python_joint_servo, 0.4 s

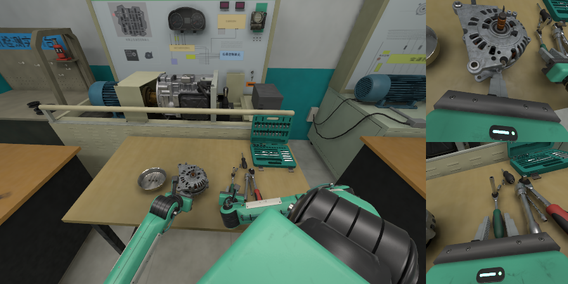R joints -4 55 -42 113 -29 -88 -70, 436 -476 22, 57 -70 -42, -77 -63 0, 34. L joints 31 -6 -62 83 -158 57 5, 522 -264 69, 34 -62 -70, -87 -49 1, 0. Torso joints 680. Camera 118 -61 734, 59 -52 -62, -67 -75 0
right.servo_j([-0.072, 0.954, -0.739, 1.977, -0.498, -1.536, -1.227])
right.gripper.move(0.034)
left.servo_j([0.549, -0.096, -1.083, 1.450, -2.749, 0.995, 0.085])
left.gripper.move(0.000)
torso.move(0.680)

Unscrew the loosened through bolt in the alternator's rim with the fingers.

right.servo_j([-0.112, 1.069, -0.741, 2.106, -0.501, -1.481, -1.242])
